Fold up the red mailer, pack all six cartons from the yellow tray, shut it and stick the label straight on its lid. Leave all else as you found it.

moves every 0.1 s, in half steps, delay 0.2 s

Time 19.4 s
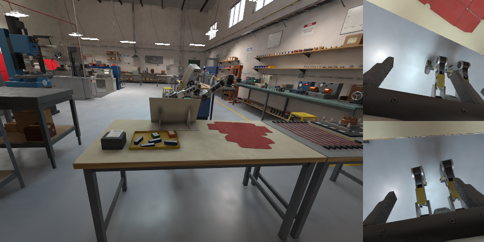C519 R540592644500600500404500472110e482563609 L621568643500600500404500472110e626529713

hold
R500496500 L500496500
R500484500e500484500 L500484500e500484500
R500468500e500466500 L500468500e500466500
R500454500e500456500 L500454500e500456500
R500448500e501452502 L500448500e497454499
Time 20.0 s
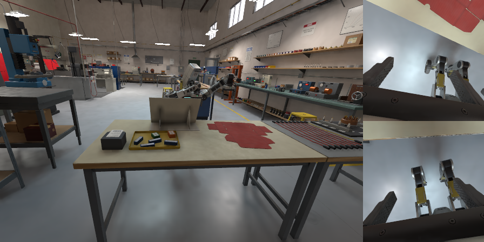C519 R540588644500600500404500472110e483559609 L621564643500600500404500472110e625525713

R500454500e501456502 L500454500e497456499
R500458500e500460500 L500458500e500460500
R500460500e500460500 L500460500e500460500
R500462500e500460500 L500462500e500460500
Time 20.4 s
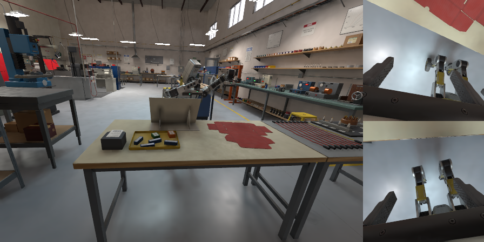C519 R540578644500600500404500472110e483550609 L621553643500600500404500472110e625515713

R500462500e500462500 L500462500e500462500
R500466500e500464500 L500466500e503464501
R500476500e499470498 L500476500e504468502
R500490500 L500490500
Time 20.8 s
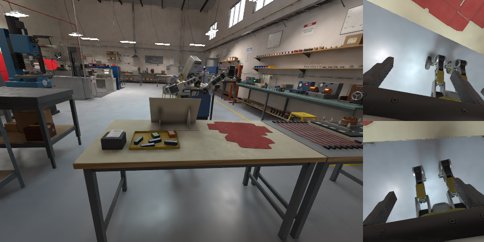C519 R540569644500600500404500472110e483541609 L621545643500600500404500472110e625507713

hold
hold
hold
hold
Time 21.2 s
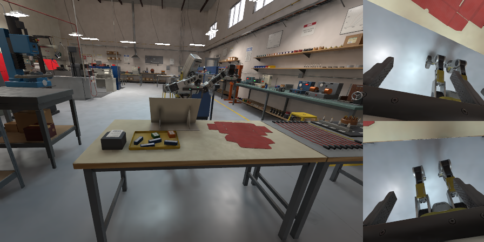C519 R540568644500600500404500472110e482539609 L621544643500600500404500472110e625505713

hold
B500500504
B500500511
B500500519
B500500526
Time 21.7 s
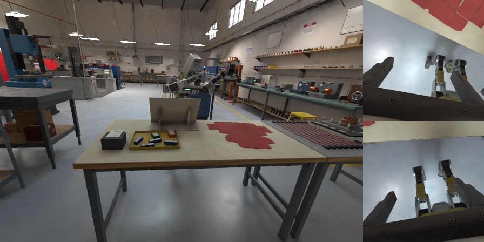C519 R541568644500600500404500471110e484539608 L622543644500600500404500471110e625505715

L501500502 B500500532
R501500502 B500500539
B500500546
B500500552
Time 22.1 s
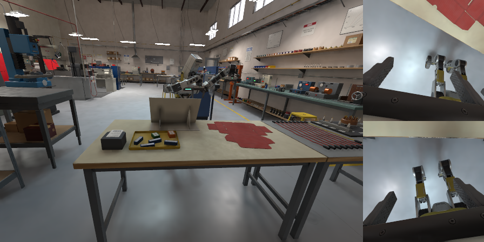C519 R546568647500600500407500463110e494539606 L627543654500600500407500463110e624505726

B500500557
L501500502 B500500561
B500500566
B500500571
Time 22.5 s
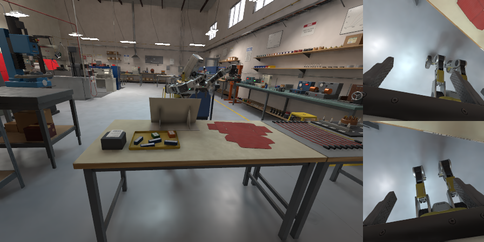C519 R557568655500600500416500446110e511539605 L635543677500600500416500446110e619505746

B500500574
B500500577
B500500579
B500500581
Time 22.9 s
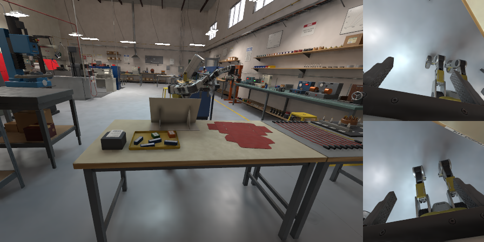C519 R567568667500600500430500428110e534539608 L638543706500600500430500428110e607505770

B500500582
B500500582
B500500581
B500500581
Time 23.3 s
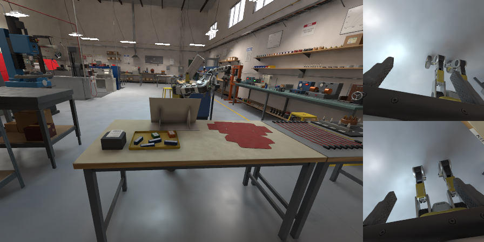C519 R575568680500600500448500415110e558539617 L635543735500600500448500415110e588505792

B500500579
B500500577
B500500574
B500500570
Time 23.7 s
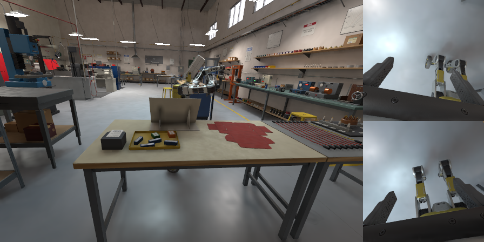C519 R579568697500600500470500404110e578539632 L624543765500600500471500404110e565505809

B500500566
B500500562
B500500557
B500500551
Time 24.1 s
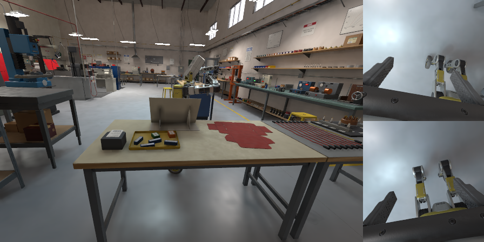C519 R579568712500600500491500400110e592539648 L609543788500600500492500400110e543505818

B500500545
B500500539
L501500497 B500500532
B500500525
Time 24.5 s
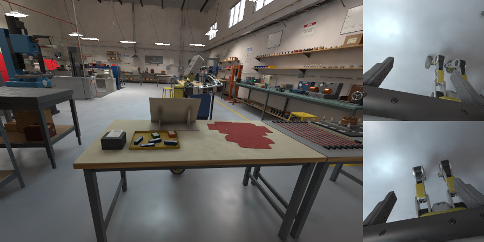C519 R578568723500600500507500400110e600539660 L596543802500600500507500400110e527505821

L502500499 B500500518
R502500499 L502500499 B500500511
hold
B505500500
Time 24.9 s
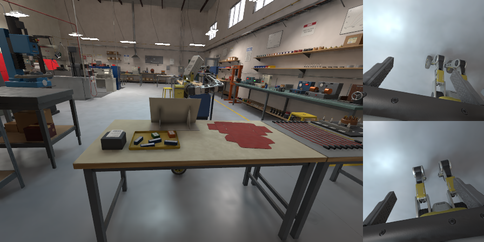C519 R576568728500600500514500401110e603539665 L589543807500600500514500401110e520505822

B512500499
B521500500
B529500500
B536500500
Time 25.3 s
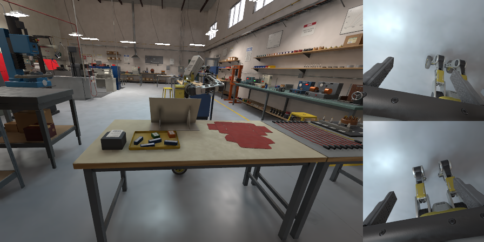C519 R580568728500600500514500401110e607539666 L592543808500600500514500401110e525505823

B543500500
B549500500
B555500500
B559500500
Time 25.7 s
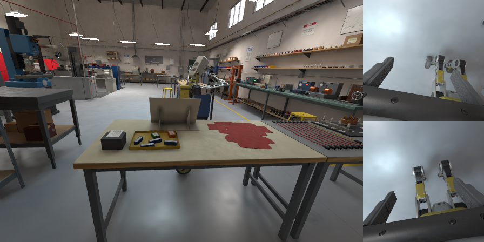C519 R597568730500600500514500401110e626539669 L609543810500600500514500401110e543505825

B563500500
R500500500 B566500500
B568500500
B569500500
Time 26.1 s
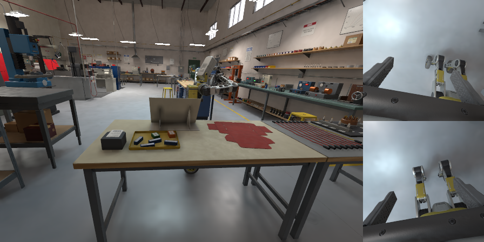C519 R623568734500600500514500401110e653539672 L636543814500600500514500401110e571505829

B569500500
B568500500
B566500500
B564500500
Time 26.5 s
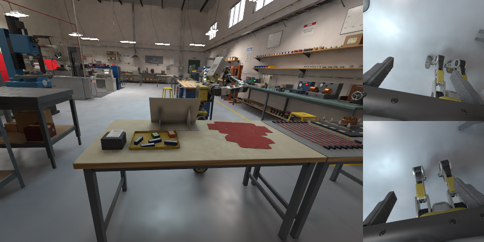C519 R654568738500600500514500401110e684539677 L666543818500600500514500401110e601505833

B560500500
B555500500
B550500500
B544500500
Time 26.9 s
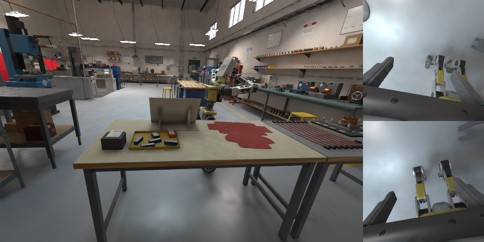C519 R682568742500600500514500401110e710539680 L694543822500600500514500401110e628505837

B538500500
B530500500
B522500500
B514500500
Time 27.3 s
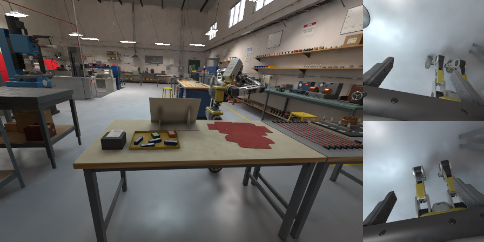C519 R700568745500600500514500401110e727539683 L713543825500600500514500401110e645505839

B507500500
B502500497
B500500492
B499500485
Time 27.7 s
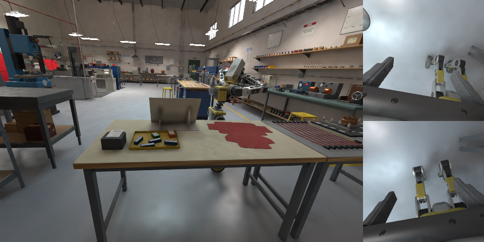C519 R705568745500600500514500401110e731539683 L718543825500600500514500401110e649505840

B500500479
L502500499 B500500473
B501500467
B501500460
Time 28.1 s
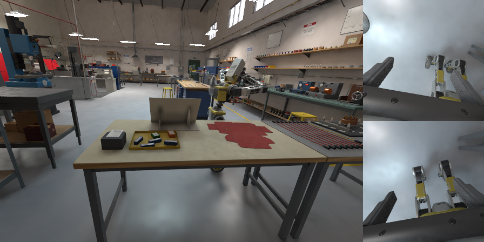C519 R706568742500600500509500400110e728539677 L723543821500600500509500400110e656505839

B500500455
B500500450
R499500498 B500500445
L502500499 B500500439
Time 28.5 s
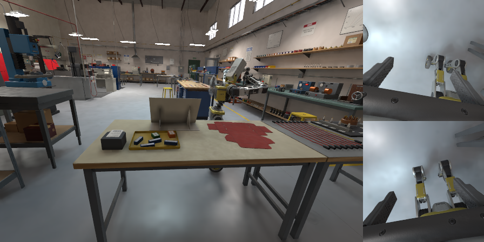C519 R708568733500600500496500400110e721539666 L735543809500600500496500400110e672505835

B500500435
B500500432
B500500428
B500500425
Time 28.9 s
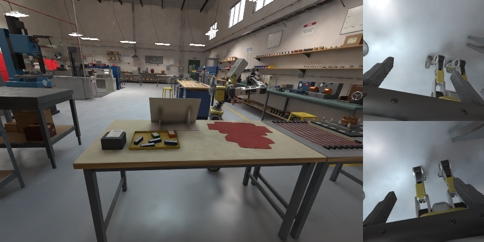C519 R708568719500600500477500403110e708539650 L749543789500600500477500403110e693504826

B500500422
B500500420
B500500419
B500500418
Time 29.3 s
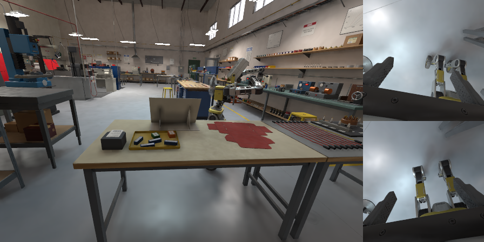C519 R705568703500600500455500411110e688539636 L761543762500600500455500411110e716504810

B500500417
B500500417
B500500418
B500500419
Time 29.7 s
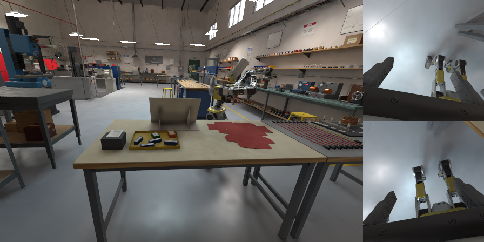C519 R696568685500600500431500427110e664539626 L767543725500600500431500427110e735504788

B500500420
B500500422
B500500424
L500500500 B500500427
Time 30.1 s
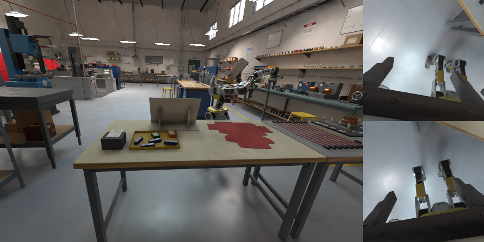C519 R686568674500600500417500444110e639539623 L764543697500600500417500444110e748504762

B500500431
B500500435
B500500439
B500500444
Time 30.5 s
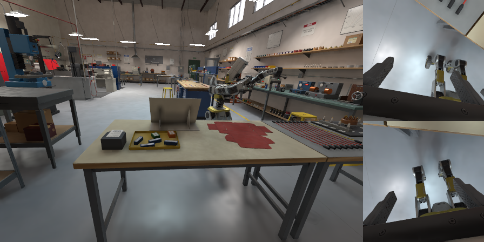C519 R672568664500600500406500466110e617539625 L753543667500600500406500466110e753504738

B500500449
B500500454
L501500502 B500500460
B500500466
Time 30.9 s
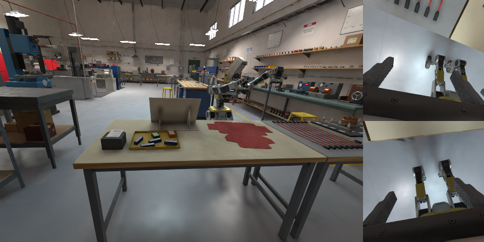C519 R662568659500600500402500482110e601539630 L742543650500600500402500481110e754504719

B500500472
B500500478
B500500484
L501500502 B500500491
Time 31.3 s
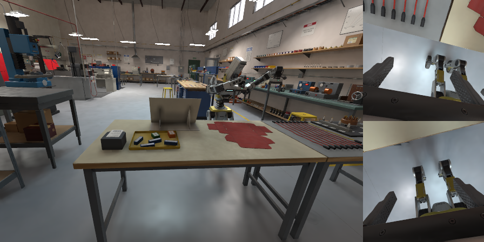C519 R656568657500600500401500490110e593539634 L736543641500600500401500490110e753505709

hold
R503500501
hold
R500500500
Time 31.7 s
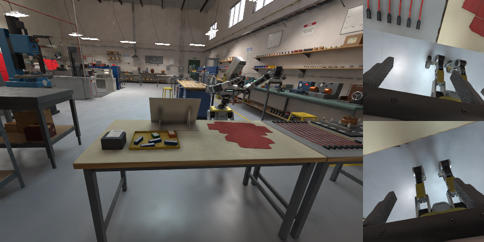C519 R655568657500600500400500492110e592539634 L734543640500600500400500492110e753505707

hold
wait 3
L504500502500498500500
L508498504498496501500
L510498508497494502500
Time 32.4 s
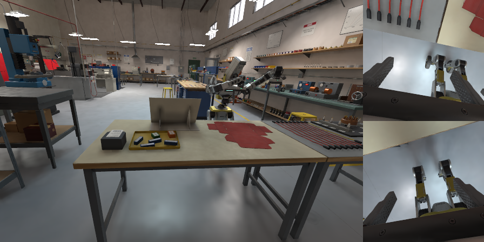C519 R655568657500600500400500492110e592539634 L735543640500600500400500491110e753505707

L514498510496492505500
L519498514496490505500e508508523
L523500516494486506500e509510528
L521500517494484506500e513516530
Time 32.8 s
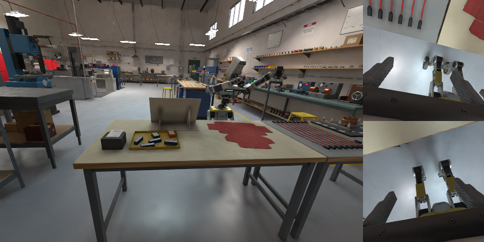C519 R655568657500600500400500492110e592539634 L738543642497600497401497485110e755507711

L522502519494484509500e516522530
L523506520493484512500e517528532
L523508520493484512500e517532532
L521510520494482513500e518536531
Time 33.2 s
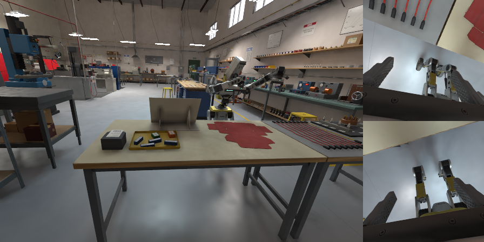C519 R655568657500600500400500492110e592539634 L743544646491599491404489474110e759512718

L517514518494482516500e519540528
L513518516494484516500e519546525
L508520512493486519500e519552521
L503520508493488519500e517554515
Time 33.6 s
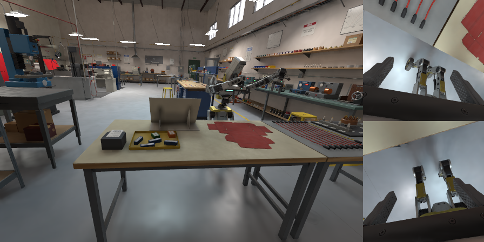C519 R655568657500600500400500492110e592539634 L747547650481597484411476462110e763521725

L495522503494490521500e517558508
L486522497496492519500e516556499
L477522491496494519500e514558493
L469520487496498519500e512556482
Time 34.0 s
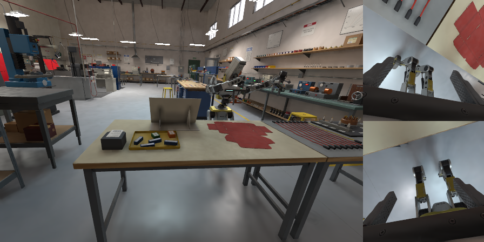C519 R655568657500600500400500492110e592539634 L745552650466591477420459456110e767534726

L463514481496500519500e512552471
L454510478498504518500e509548463
L447506475497508514500e506542455
Re498500501 L442504474498510511500e503536450
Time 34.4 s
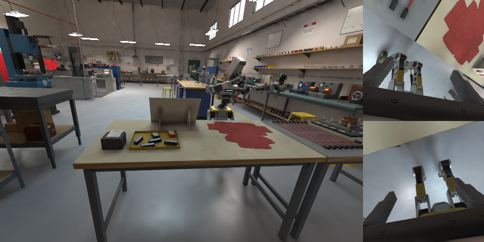C519 R655568657500600500400500492110e592539634 L737555647454586476426448458110e769546721

Re501500502 L439500473500512507500e499526445
L438496476499514503500e500514442
L438494479500516500500e494506441
L437496482499516496500e493498440
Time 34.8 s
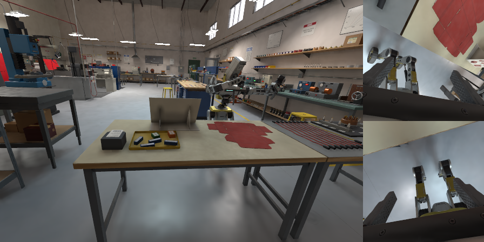C519 R655568657500600500400500492110e592539634 L724555641448583480425444465110e769552708

Re500504500 L438494483499518491500e490488442
Re500504500 L442492486499518488500e485480442
L446492488500516486500e483472446
L451494492499514481500e482466452
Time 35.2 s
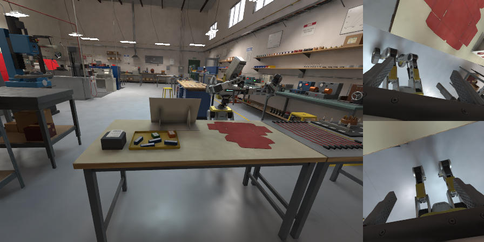C519 R655568657500600500400500492110e592539634 L709553637452587488416450477110e766549695

L456494496498514479500e480462456
L462492497497512478500e480458463
L466492496497510478500e479454468
L472492497497508478500e479452476
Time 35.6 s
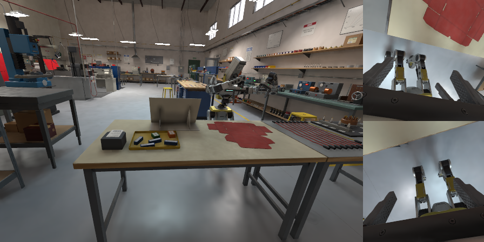C519 R655568657500600500400500492110e592539634 L700552636464593490408463485110e762541685

L477492498497506478500e479454480
L481492501496506479500e479456483
L486492500496504479500e481458489
L490492499496502479500e480460492
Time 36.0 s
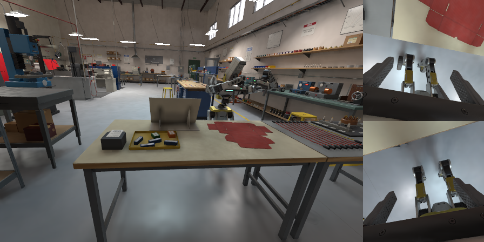C519 R655568657500600500400500492110e592539634 L695550636480597490403479491110e757531680

L493492500495502482500e482464495
L496494501497500485500e486470497
L498494501498500487500
L500494500497500488500e488478501
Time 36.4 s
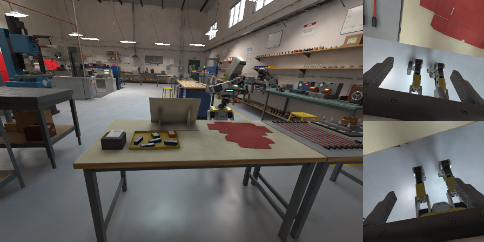C519 R655568657500600500400500492110e592539634 L693549636494599487401493492110e753523679

L499496498497500492500
L498498501498500494500
L500500500
hold
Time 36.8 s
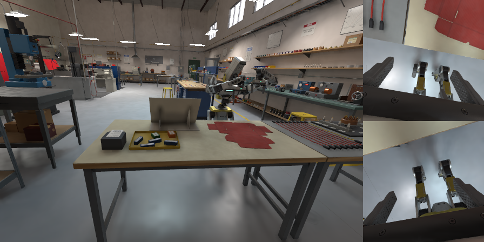C519 R655568657500600500400500492110e592539634 L693548636501599485400500492110e751519679

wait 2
R501500502
R501500504503502501500
R502500511506506498500e496494501
R504500517511508498500e491486501
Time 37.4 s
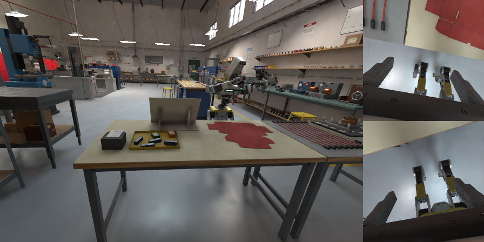C519 R655568657500600501400500493110e592539634 L693548636501599485400500492110e751519679

R503498522513510498500e491486501 L500498500
R503496527515514497500e491488501
R504494531519516497500e488490501
R506492537524520496500e488482503
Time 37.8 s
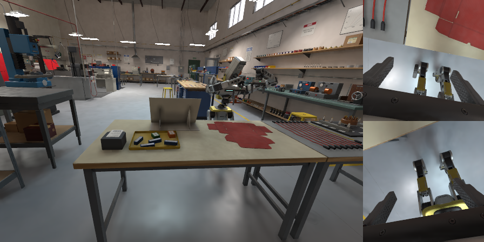C519 R656568662502599510400502501110e590536635 L693548636501599485400500492110e751519679

R509488542528526498500e483478504
R510482547531530499500e483478504 Le501494504
R512476550536534500500e482476505
R516468552540538502500e480474506
